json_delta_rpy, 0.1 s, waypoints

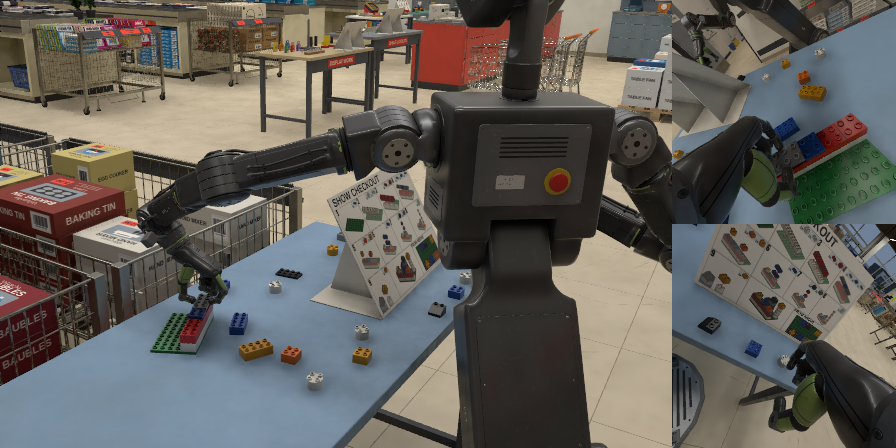R 310 -117 99, 0 0 -100, 71 71 0, 26, tips 16 18 106, 16 76 108, 6 43 74, -10 40 67, -21 39 60. L 228 588 49, -11 2 -99, 19 98 0, 16, tips 17 -25 107, 17 -67 108, 6 -45 62, -10 -42 56, -22 -42 51. Base. Camera -1139 473 748, 93 -12 -35, -12 -99 2

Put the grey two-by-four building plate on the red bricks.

{"right": {"position": {"x": -0.2, "y": -0.4, "z": 0.0}, "grip": 0.28, "thumb": {"thumb_x": 0.9, "thumb_y": -0.6, "thumb_z": -0.3}, "index": {"index_x": 0.0, "index_y": 0.1, "index_z": 0.0}, "middle": {"middle_x": 0.0, "middle_y": 0.0, "middle_z": 0.1}, "ring": {"ring_x": -0.1, "ring_y": 0.1, "ring_z": -0.1}, "little": {"little_x": -0.6, "little_y": 0.7, "little_z": -0.7}}, "left": {"position": {"x": 0.3, "y": 0.0, "z": 0.1}, "rotation": {"roll": 0.1, "pitch": -0.3, "yaw": -0.2}, "grip": 0.01, "thumb": {"thumb_x": 0.7, "thumb_y": -11.9, "thumb_z": -5.0}, "index": {"index_x": 2.4, "index_y": 13.5, "index_z": -6.1}, "middle": {"middle_x": 0.0, "middle_y": 0.0, "middle_z": -0.1}, "ring": {"ring_x": -0.5, "ring_y": 0.5, "ring_z": 0.5}, "little": {"little_x": 0.7, "little_y": 0.9, "little_z": 0.7}}, "base": {"forward": -0.3, "left": 0.0, "turn_left": 0.0}}
